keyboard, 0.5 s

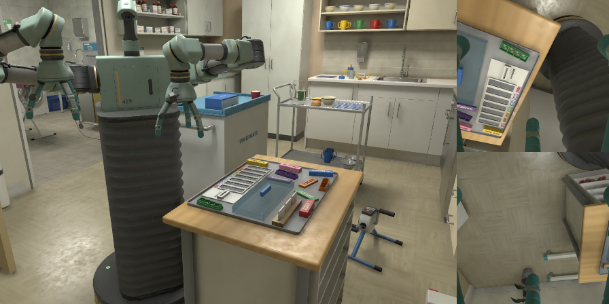R -490 193 966, 0 100 0, 93 0 37, 142, tips 0 -82 147, 71 41 147, -71 41 147. L -146 260 1028, 0 100 0, -92 0 -39, 136, tips 0 77 148, 65 -38 149, -65 -38 149. Base. Camera 584, 0 31 95, 100 0 0

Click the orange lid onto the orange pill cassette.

R> d1 L> d98 f46 w47 k4 q21 j1 thumb 0 0 -1 index 2 -1 -3 middle -2 -1 -3
